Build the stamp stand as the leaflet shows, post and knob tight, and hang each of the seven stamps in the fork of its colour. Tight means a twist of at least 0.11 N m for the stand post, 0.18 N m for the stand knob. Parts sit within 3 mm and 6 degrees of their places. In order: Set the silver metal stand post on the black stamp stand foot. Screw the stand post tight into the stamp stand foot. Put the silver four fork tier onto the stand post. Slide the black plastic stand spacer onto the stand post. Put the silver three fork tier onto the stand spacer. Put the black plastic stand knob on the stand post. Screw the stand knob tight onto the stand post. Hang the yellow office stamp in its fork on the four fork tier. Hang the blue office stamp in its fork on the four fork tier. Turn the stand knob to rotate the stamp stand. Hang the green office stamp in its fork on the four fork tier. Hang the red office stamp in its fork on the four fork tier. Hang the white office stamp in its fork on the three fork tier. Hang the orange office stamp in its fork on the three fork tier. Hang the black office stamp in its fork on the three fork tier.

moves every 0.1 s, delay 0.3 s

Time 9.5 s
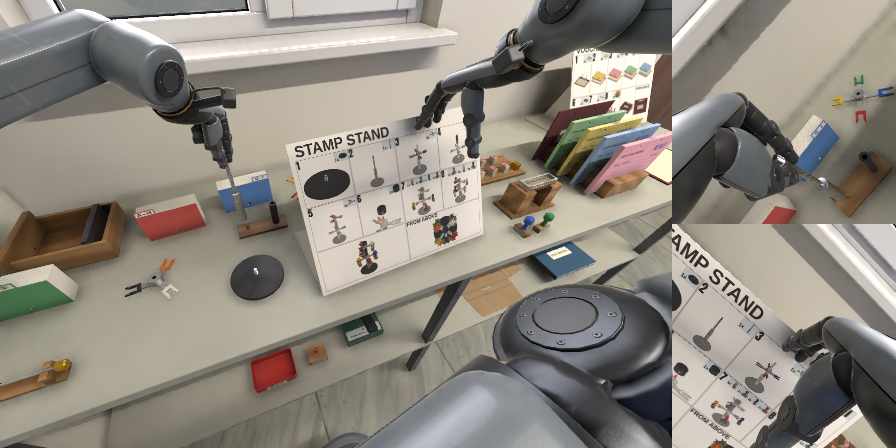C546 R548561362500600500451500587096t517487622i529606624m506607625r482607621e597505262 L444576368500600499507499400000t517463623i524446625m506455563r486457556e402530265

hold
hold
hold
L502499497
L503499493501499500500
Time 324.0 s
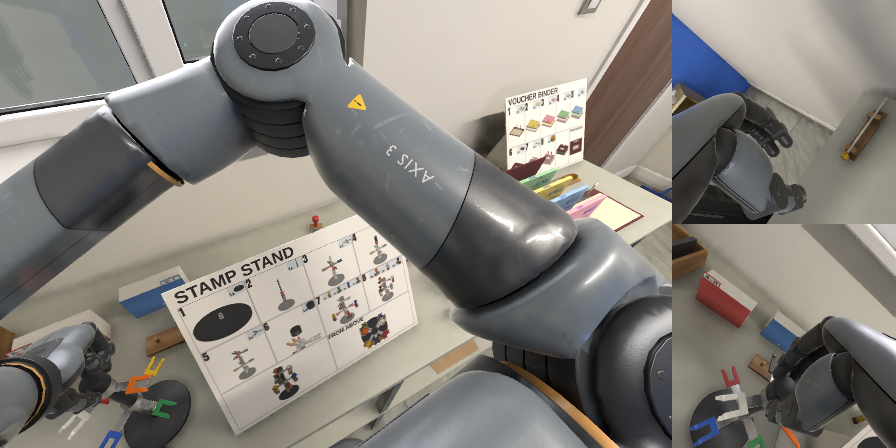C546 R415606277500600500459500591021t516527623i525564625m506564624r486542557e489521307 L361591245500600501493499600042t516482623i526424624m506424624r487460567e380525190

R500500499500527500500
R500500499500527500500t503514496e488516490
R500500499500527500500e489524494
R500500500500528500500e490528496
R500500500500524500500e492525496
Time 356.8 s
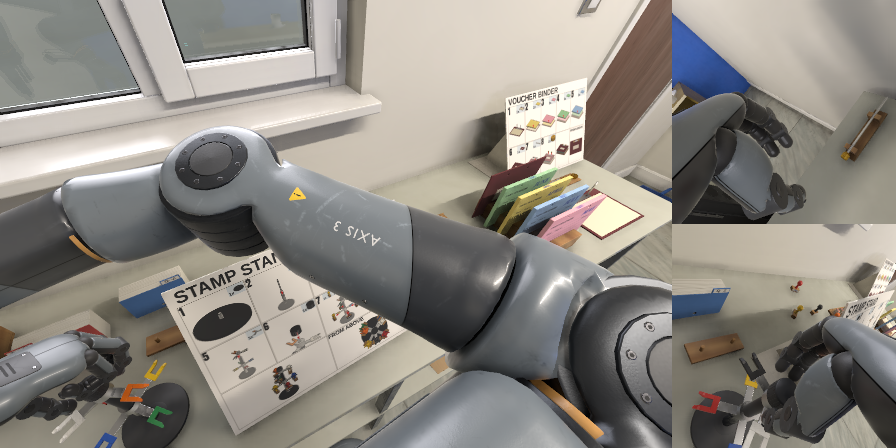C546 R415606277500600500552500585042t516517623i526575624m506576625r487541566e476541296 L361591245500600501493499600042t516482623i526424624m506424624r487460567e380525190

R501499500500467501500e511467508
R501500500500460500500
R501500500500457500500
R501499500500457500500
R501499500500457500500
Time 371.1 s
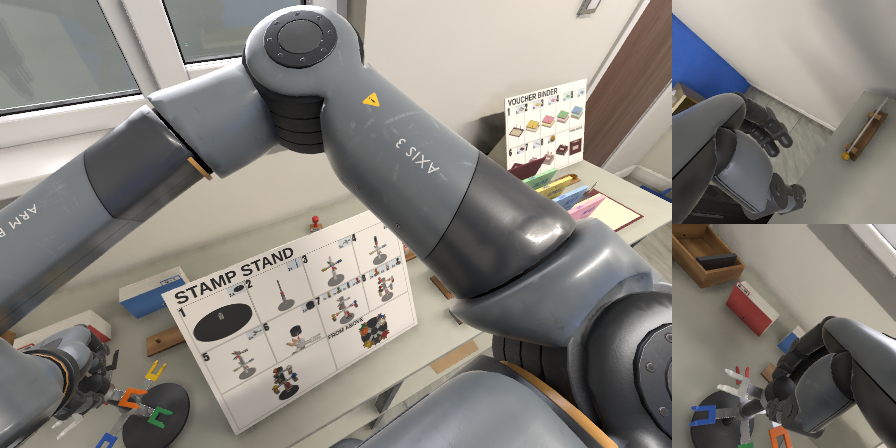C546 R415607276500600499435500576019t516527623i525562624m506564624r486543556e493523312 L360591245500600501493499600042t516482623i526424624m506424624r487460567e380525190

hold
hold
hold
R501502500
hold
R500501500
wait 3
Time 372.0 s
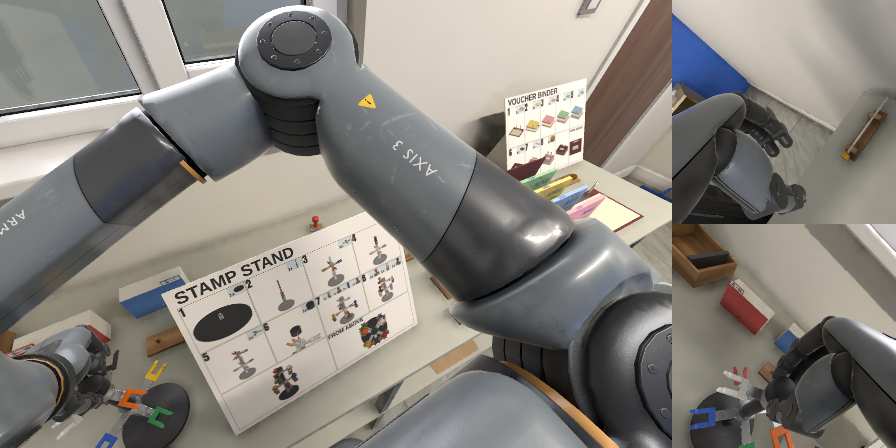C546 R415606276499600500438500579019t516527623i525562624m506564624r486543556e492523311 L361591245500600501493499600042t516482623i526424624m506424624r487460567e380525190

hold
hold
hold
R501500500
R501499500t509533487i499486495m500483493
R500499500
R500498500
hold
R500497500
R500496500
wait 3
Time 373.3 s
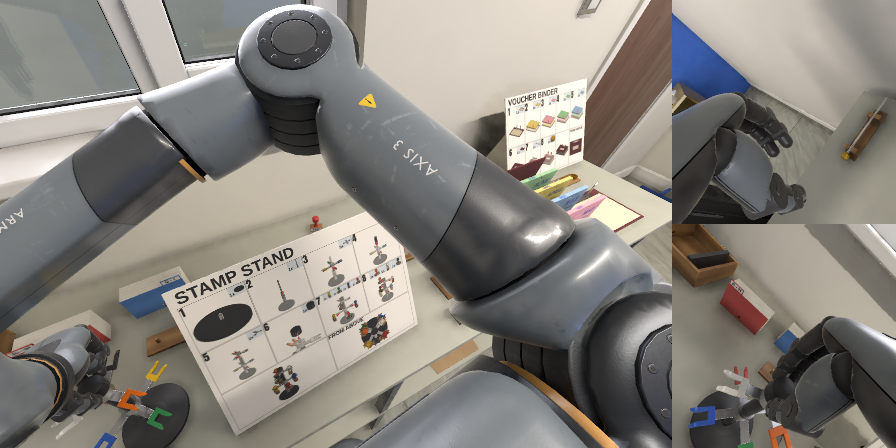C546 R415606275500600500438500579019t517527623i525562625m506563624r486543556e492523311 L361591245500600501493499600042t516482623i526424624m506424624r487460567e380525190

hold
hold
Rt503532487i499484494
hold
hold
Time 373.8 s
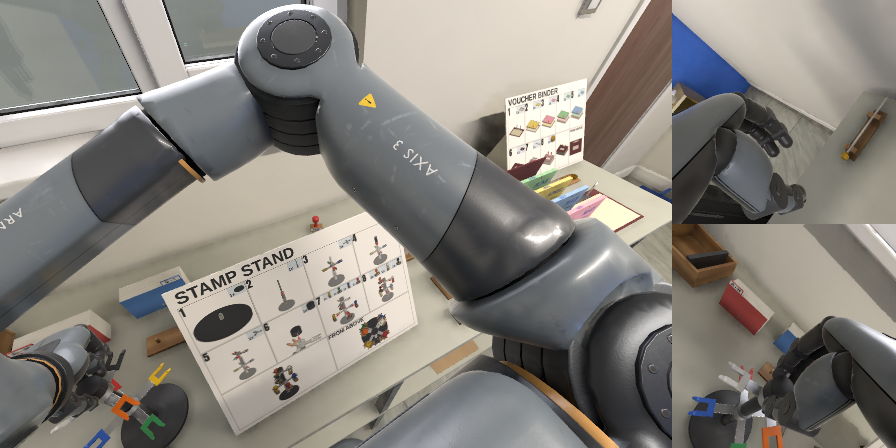C546 R415606276500600500439500579019t521528623i525563625m506563624r486543556e492523311 L361591245500600501493499600042t516482623i526424624m506424624r487460567e381525190

R501497499t501532487
R501498499
hold
R501499499
Rt500524492i499488496m500488494
R501500500t500522493i499489497
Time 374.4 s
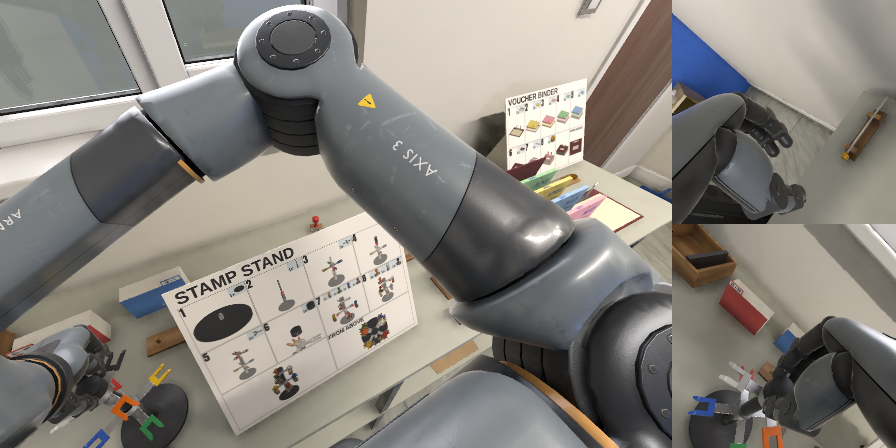C546 R415606275499600500439500579019t520528623i525563625m506563624r486543556e492523311 L361591245500600501493499600042t516482623i526424624m506424624r487460567e380525190

Rt499522493
Rm500489495
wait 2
Rt499518495i499492497m500491496
Rt500505499i500498499m500497499
Rt500499500i500501500m500501500
R501500499t500499500i500501500m500501500
Rt500498500i500502500m500502500
Rt500498500i500502500m500502500
Rt499494500i501508500m500506500r500499502
Rt498492500i501512500m500511500r500499505
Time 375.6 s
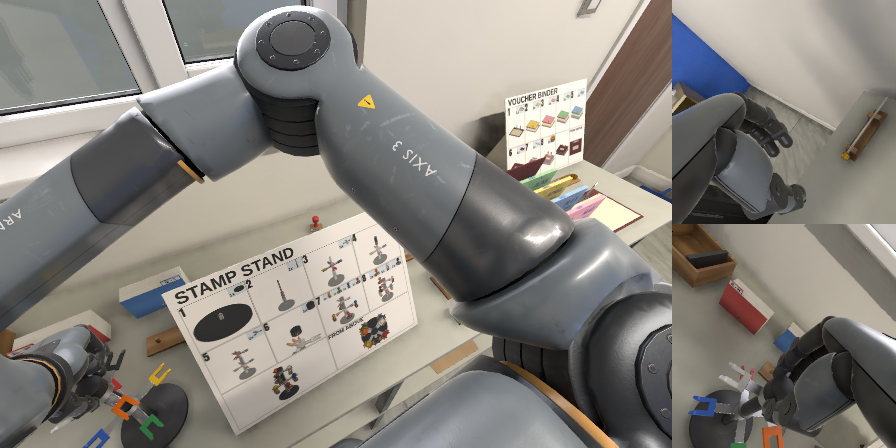C546 R415606275500600500439500579024t520525623i525566625m506565624r486543556e491523311 L361591245500600501493499600042t516482623i526424624m506424624r487460567e380525190

Rt498494500i501509499m500509500r500500506
Ri500504499m500505500r500499505
Rr500499505
Rt499500500i500499500r500499504
Rr500499503
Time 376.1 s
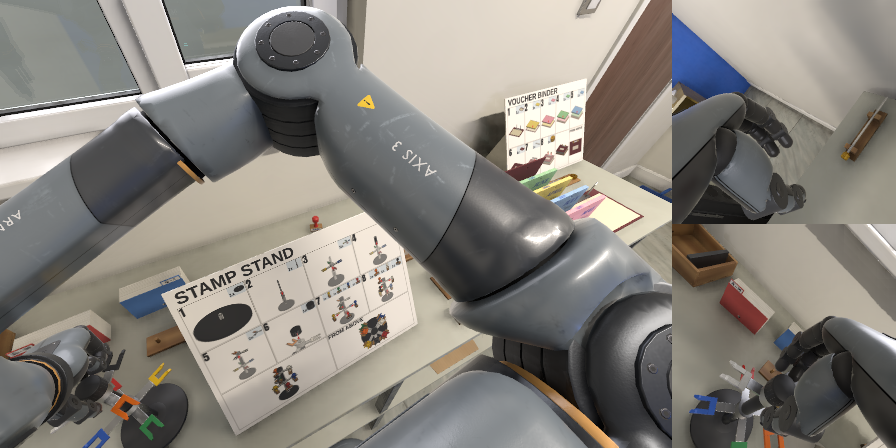C546 R415606275500600500439500579042t518518623i526577625m506576624r487542561e491523311 L361591245500600501493499600042t516482623i526424624m506424624r487460567e380525190

hold
Rr500500501
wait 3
R501498500500499500500
R501495500500497500500
R500492500500495500500
R500489500500494500500
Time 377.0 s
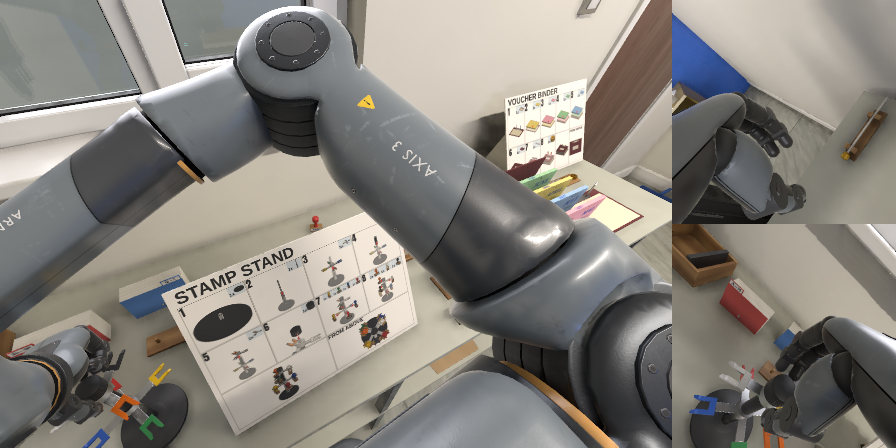C546 R415606275500600500439500579042t517517623i526576624m506576624r487540567e491523311 L361591245500600501493499600042t516482623i526424624m506424624r487460567e380525190

R500488500500493500500
R501489500500491500500
R501492500500489500500
R500495500500487500500
R500497500500485500500
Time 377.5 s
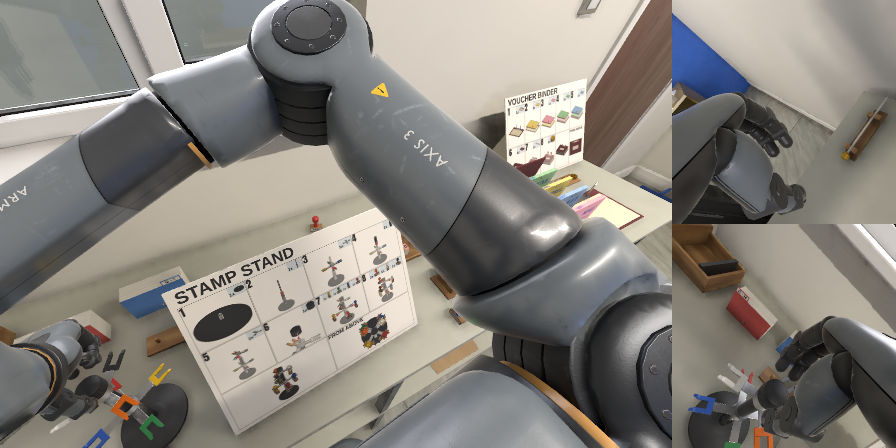C546 R415602275500600500432500573042t517517623i526576624m506576624r487540567e494521313 L361591245500600501493499600042t516482623i526424624m506424624r487460567e380525190

R500498500500484500500
R500498500500484500500
R500498500500484500500
R501499500500484500500
R500499500500484500500
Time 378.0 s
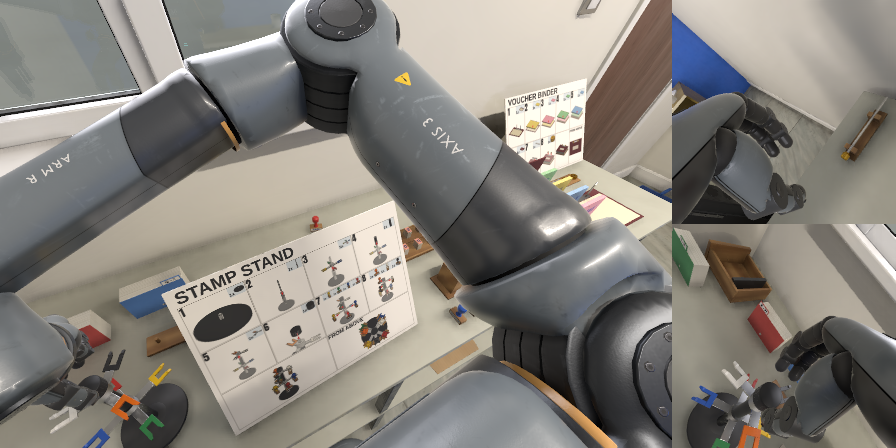C546 R415599275500600500415500553042t517517623i526576624m506576624r487540567e500521317 L361591245500600501493499600042t516482623i526424624m506424624r487460567e380525190

R500499500499484500500
R500499500499484500500
R500498501500484500500
R501499500500485500500
R501500500499487500500
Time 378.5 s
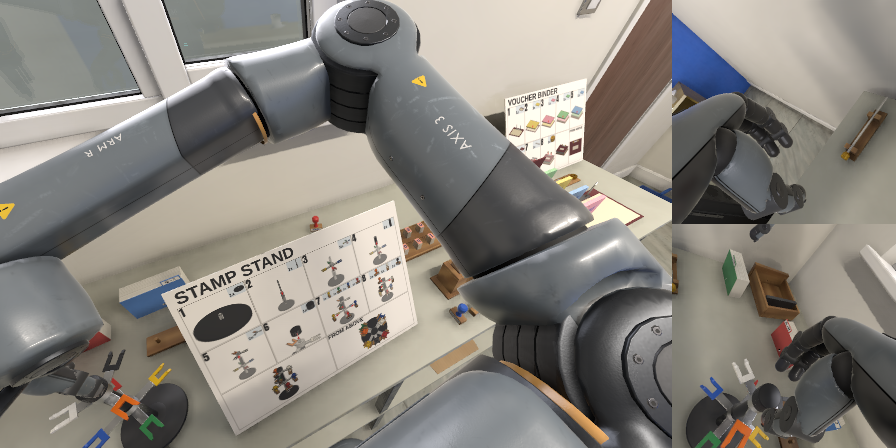C546 R415598275500600500403500525042t517517623i526576624m506576624r487540567e506524322 L361591245500600501493499600042t516482623i526424624m506424624r487460567e380525190

R500500500499488500500
R500500500500491500500
R501500501500494500500
hold
R500500500
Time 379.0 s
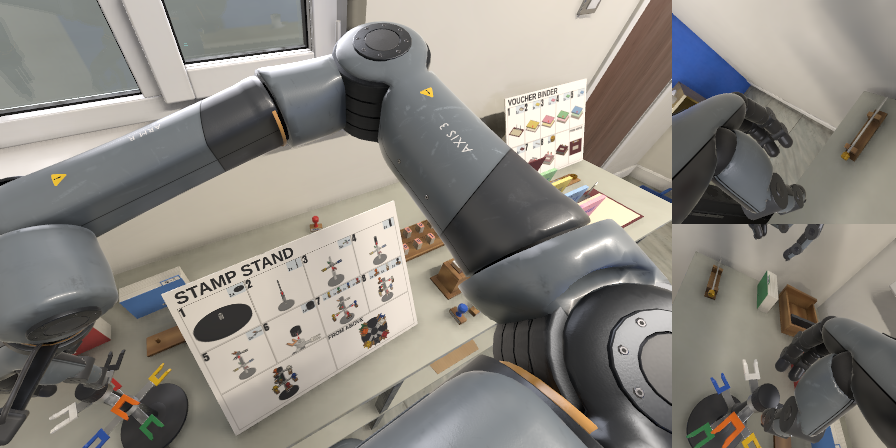C546 R415598275500600500400500498042t517517623i526576624m506576624r487540567e510528326 L361591245500600501493499600042t516482623i526424624m506424624r487460567e380525190

hold
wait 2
R501500501 B500500501
R501500502 L500500498 B499500503
R501500503 L500500496500499500500 B499500506
R501499503500501500500 L499499494 B498500509
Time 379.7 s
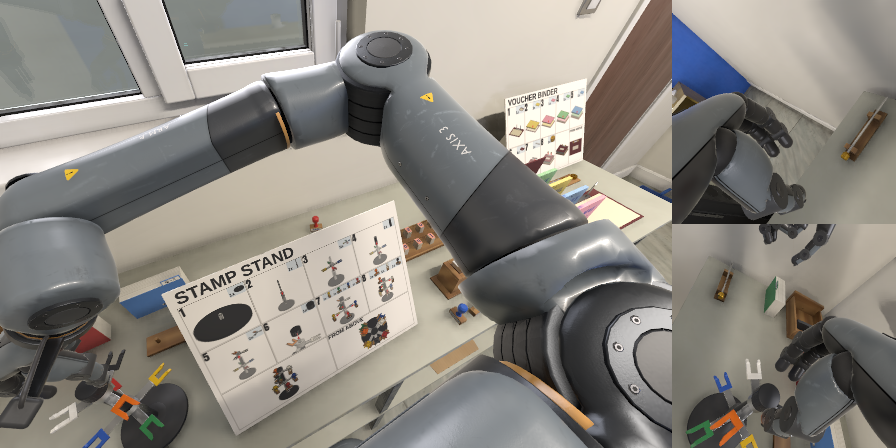C546 R415598275500600500400500492042t517517623i526576624m506576624r487540567e511530327 L361591245500600501493499600042t516482623i526424624m506424624r487460567e380525190

R501499504 L499500494500499500500 B498500512
R501500506500501500500 L499500494500499500500 B497500513
R502500509500502500500 L499500495500499500500 B497500515
R504500511500503500500 L500500496500499500500 B496500516
R505500512500503500500 L500499496 B496500518
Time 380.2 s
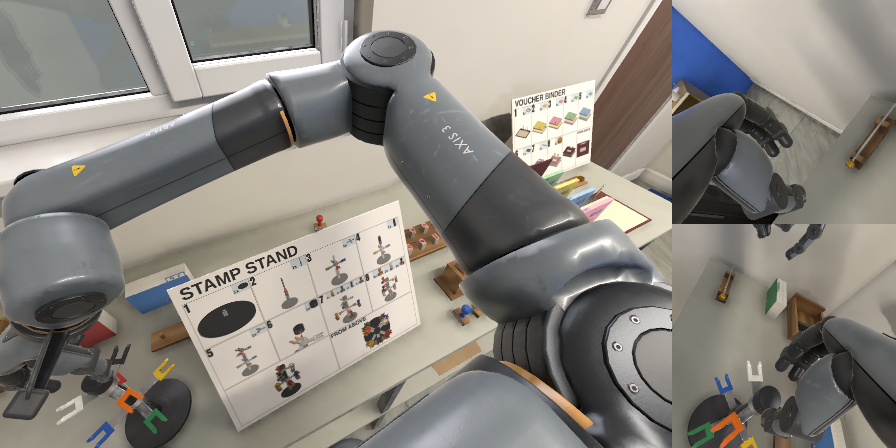C546 R416598277500600500400500493042t517517623i526576624m506576624r487540567e512530327 L360591243500600501492499600042t516482623i526424624m506424624r487460567e381526188

R505500512500503500500 L500499496500499500500 B496500519
R505500514500503500500 L499500497 B495500521
R506500515500504500500 L499500497 B495500522
R507500515500504500500 L500500497 B495500522
R508500517501504500500 L501500498500499500500 B495500523
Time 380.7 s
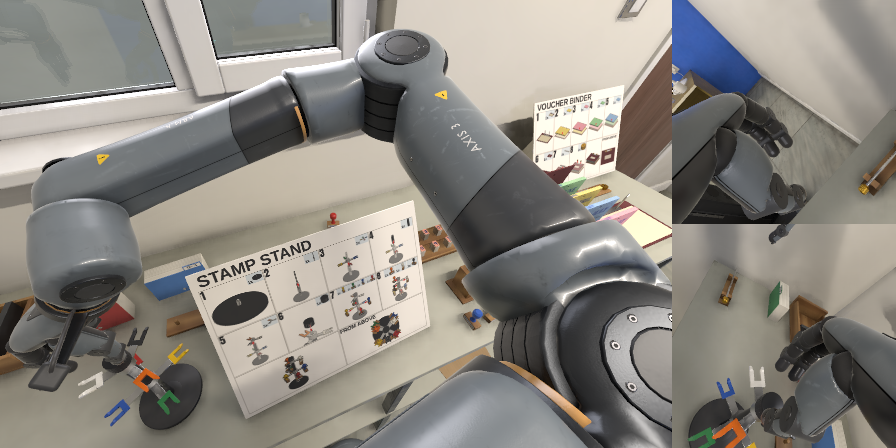C546 R417598283500600499400500498042t517517623i526576624m506576624r487540567e516530329 L360591241500600501490499599042t516482623i526424624m506424624r487460567e381526186

R509500518501504500500 L500500498 B495500523
R509499517500505500500 B495500524
R509500517500505500500 B494500523
R510500517500504500500 B495500523
R510500516500504500500 L501499500 B495500522
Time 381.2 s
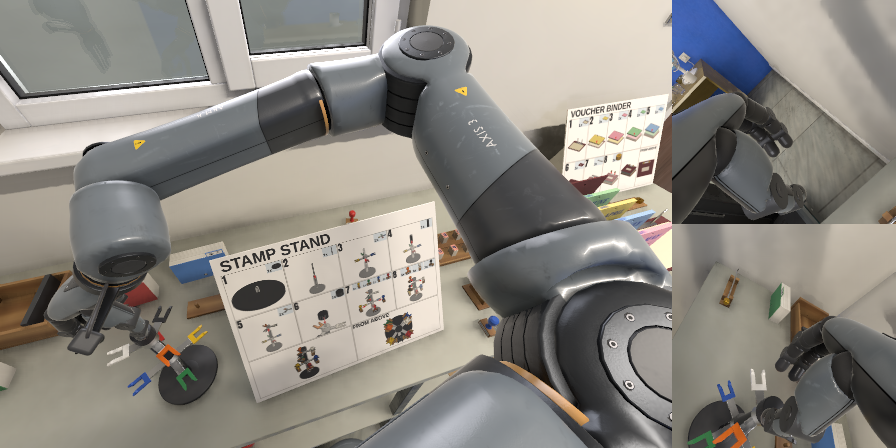C546 R422598292500600500400500506042t517517623i526576624m506576624r487540567e523530331 L359591239500600501489499599042t516482623i526424624m506424624r487460567e382527185

R510500516500505499500 L501499502 B495500521
R511500516500505499500 B495500520
R511500514500504500500 L500500502500501500500 B496500519
R510500514500504500500e513496500 L501500503 B496500518
R509500513500504500500 L501500503 B497500515
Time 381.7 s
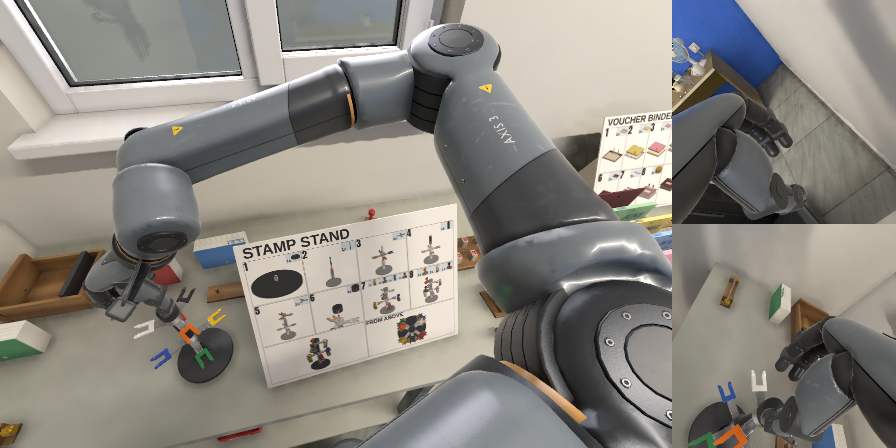C546 R427598301500600500401500515042t517517623i526576624m506576624r487540567e530529332 L360591239500600501489499599042t516482623i526424624m506424624r487460567e382527185

R509499511500503500500 L501500504 B497500513
R509500510500503500500 L501500505500501500500 B497500511
R508501509500503500500 L501500505 B498500510
R507500507500502500500 L501499504500501500500 B499500508
R505500506 L500500504500501500500 B499500505
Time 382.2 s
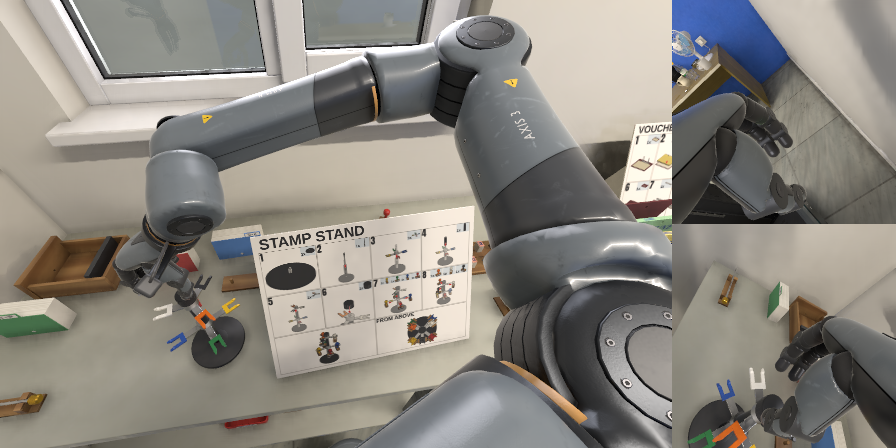C546 R432598308500600500402500522042t517517623i526576624m506576624r487540567e538528333 L360591241500600501490499599042t516482623i526424624m506424624r487460567e381526186

R504500504500501500500 L500500505500501500500
R504500503500502500500 L501500506500501500500
R504500503 L502500505500501501500
R503500502 L501500504
hold
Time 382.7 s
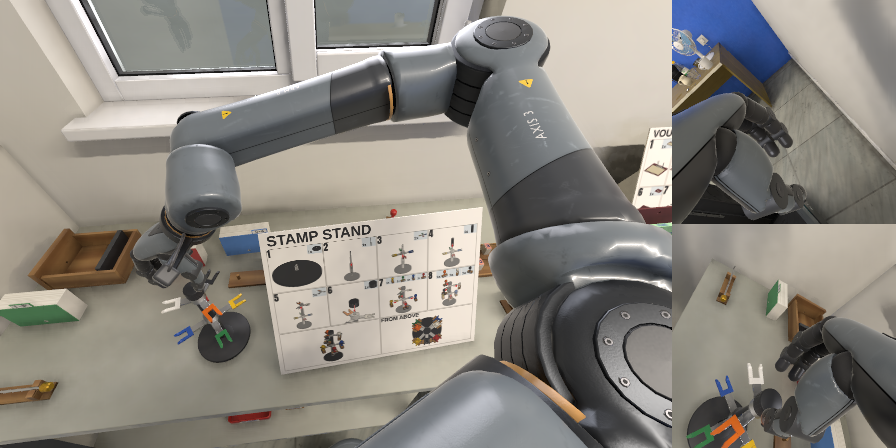C546 R436598312500600500403500525042t517517623i526576624m506576624r487540567e542528333 L360591243500600501492499600042t516482623i526424624m506424624r487460567e381526188

hold
L500500499
hold
hold
hold
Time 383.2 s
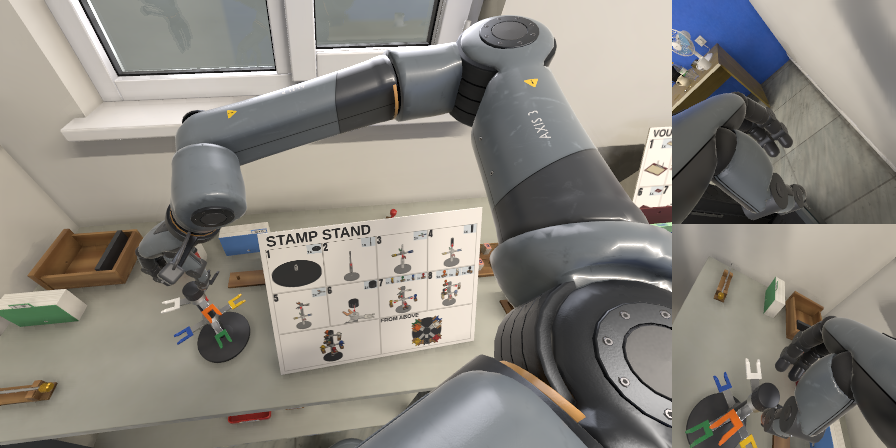C546 R437598313500600500404500527042t517517623i526576624m506576624r487540567e543528333 L360591245499600501493499600042t516482623i526424624m506424624r487460567e380525190

R500501500
R500503500
R500505500
R500506500
R500507500
R500508500
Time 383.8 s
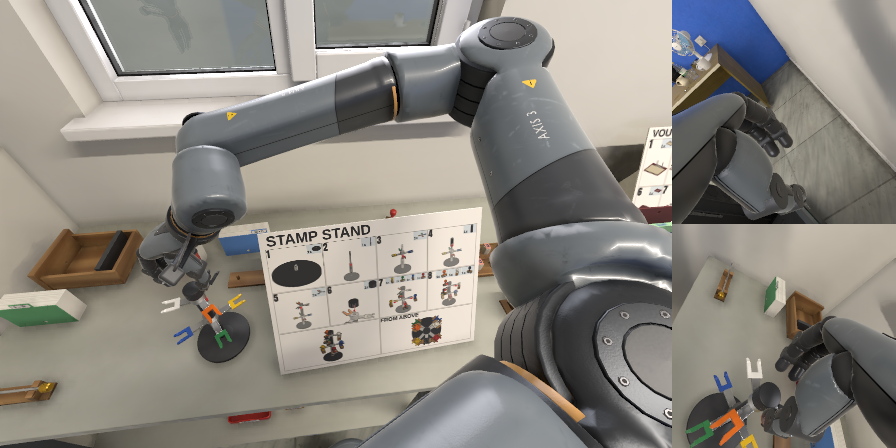C546 R437599313500600500404500526042t517517623i526576624m506576624r487540567e543528333 L360591245499600501493499600042t516482623i526424624m506424624r487460567e380525190

R500509500
R499509500
R499508500
R500506500
R500505500
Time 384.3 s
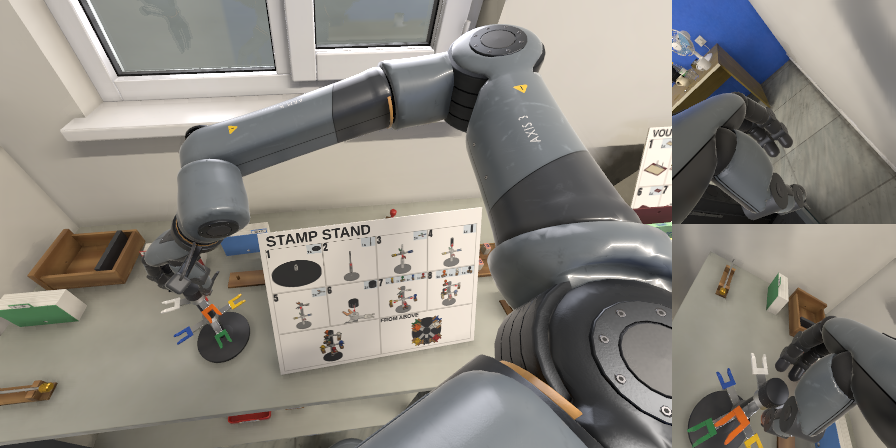C546 R437603313500600500404500527042t517517623i526576624m506576624r487540567e542530333 L360591245499600501493499600042t516482623i526424624m506424624r487460567e380525190

R500503500
hold
hold
Rt500503500i500498500m500498500
Rt500505500i500496500m500495500
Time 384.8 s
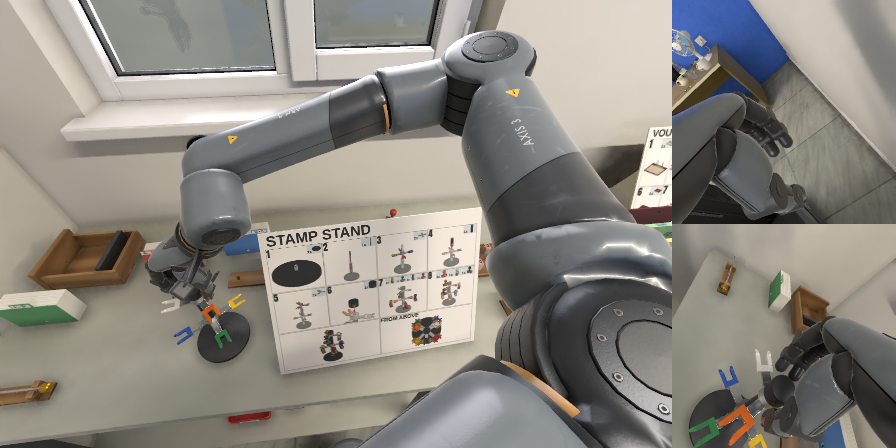C546 R436606313500600500404500526042t517517623i526576624m506576624r487540567e541531334 L360591245499600501493499600042t516482623i526424624m506424624r487460567e380525190

hold
Rt500504500i500496500m500495500
Rt500504500i500496500m500495500
Ri500496500m500495500
Rt500504500i500496500m500495500
Rt500504500i500496500m500495500
Rt500499500i500496500m500495500
